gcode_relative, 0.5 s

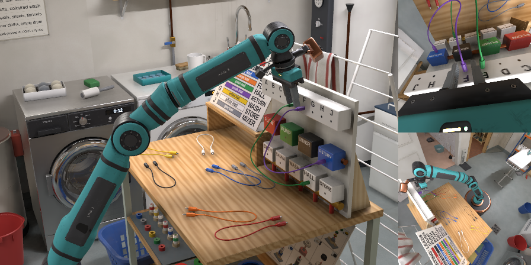R 790 -385 362, 26 -4 -97, 16 99 0, 29. Camera -379 -1627 932, 50 78 -37, 83 -56 -4

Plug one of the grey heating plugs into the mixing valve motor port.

G91 G1 X-37.5 Y88.9 Z-31.7 A-1.0 B-7.1 C17.2 S28.6
